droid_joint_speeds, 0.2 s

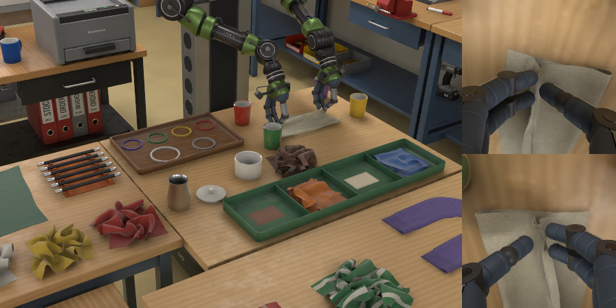R joints -45 -13 85 -38 -47 -115, 343 -30 36, 0 1 -100, -100 0 0, 13, tips 0 -14 144, 12 15 146, -12 16 146. L joints -6 -25 93 -3 -28 -167, 332 182 37, 0 -10 -99, 100 5 -1, 2, tips 0 9 142, 12 -10 144, -12 -11 144. Torso joints 834. Base. Camera 1860 -1159 1003, -73 46 -50, 52 85 1

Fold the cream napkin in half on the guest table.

[0.01, 0.00, 0.00, 0.00, 0.00, -0.01, 0.94, 0.000, 0.000, 0.000, 0.000, -0.006, 0.002, 0.000, -0.007, 0.001, 0.02, 0.00, 0.01, 0.10, 0.00, -0.11, 0.95, 0.000, 0.015, 0.008, 0.000, -0.013, 0.006, 0.000, -0.011, 0.006, 0.000, 0.000, 0.000, 0.00]
